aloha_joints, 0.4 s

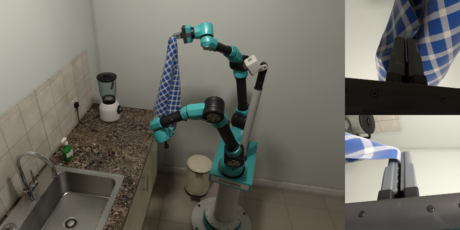R joints -58 19 64 -64 58 -41, 514 46 1658, 95 18 -25, 25 5 97, 2. L joints 11 14 111 54 73 58, 463 225 1111, 6 -94 -33, 100 7 -1, 2. Camera 13 1561 2135, 26 -80 -55, -94 -34 5
[0.189, 0.242, 1.935, 0.936, 1.278, 1.006, 0.02, -1.014, 0.336, 1.109, -1.125, 1.014, -0.717, 0.02]

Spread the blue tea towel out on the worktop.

[0.262, 0.110, 1.842, 0.695, 1.279, 1.178, 0.00, -0.975, 0.283, 1.211, -1.118, 0.973, -0.701, 0.00]
